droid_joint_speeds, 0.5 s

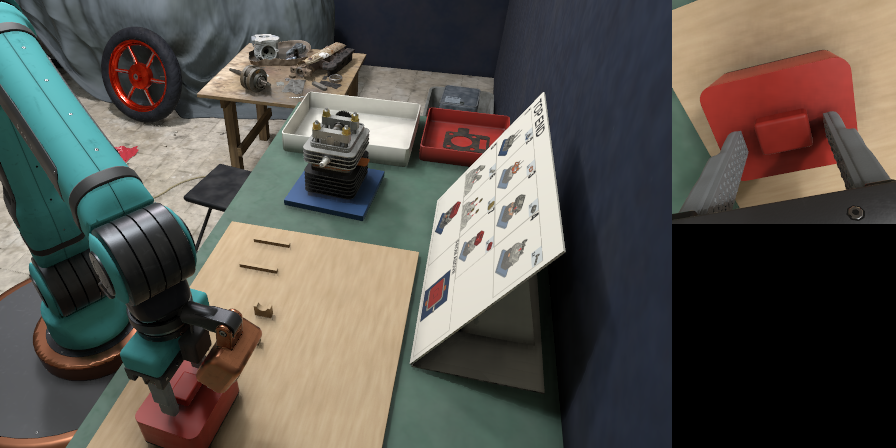R joints 54 -2 112 0 69 -29, 390 -450 859, 0 0 -100, 42 91 0, 60. Camera 543 -861 1442, 8 77 -63, 100 -10 0

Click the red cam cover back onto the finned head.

[0.01, 0.00, 0.01, 0.01, -0.02, -0.01, 1.00]
